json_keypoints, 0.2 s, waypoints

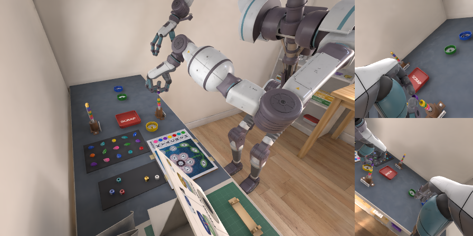R 483 -497 262, 0 0 -100, 100 0 0, 119, tips 21 -13 152, 30 130 154, 6 130 155. L 681 -240 145, 0 0 -100, -93 38 0, 0, tips 24 -43 133, 27 -71 136, 9 -54 85. Base. Camera 1036 446 557, -46 -66 -59, -83 55 3
{"right": {"points": [483.4, -497.2, 381.5, 414.0, -497.1, 261.5, 553.0, -497.2, 261.5], "thumb": [21.3, -13.5, 151.9], "index": [30.0, 129.6, 153.6], "middle": [5.7, 130.2, 154.5]}, "left": {"points": [680.6, -240.1, 265.3, 671.3, -236.1, 145.3, 689.9, -243.7, 145.3], "thumb": [24.1, -42.8, 133.1], "index": [27.1, -70.7, 135.6], "middle": [8.7, -54.5, 84.5]}, "base": [0.0, 0.0, 0.000]}

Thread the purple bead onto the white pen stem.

{"left": {"points": [680.5, -240.1, 260.3, 671.3, -236.1, 140.3, 689.9, -243.7, 140.3], "thumb": [24.2, -44.7, 132.1], "index": [27.5, -68.6, 134.6], "middle": [8.7, -54.3, 84.0]}, "base": [0.1, 0.2, 0.000]}
